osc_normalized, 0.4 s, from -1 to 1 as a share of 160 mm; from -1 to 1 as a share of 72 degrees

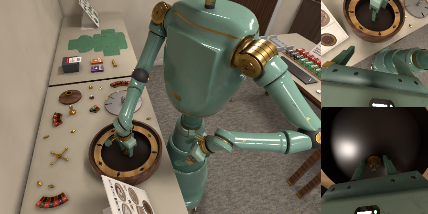R 407 -56 868, 1 0 -100, 18 -98 0, 48. L 268 194 1026, 27 -58 -77, -90 -43 0, 110. Base. Camera 669 512 1754, -47 -56 -68, -78 62 3

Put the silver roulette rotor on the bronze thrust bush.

[-0.003, 0.003, 0.031, 0.000, 0.000, 0.000, 0.12, 0.000, 0.000, 0.000, 0.000, 0.000, 0.000, -1.00, 0.000, 0.000, 0.000]
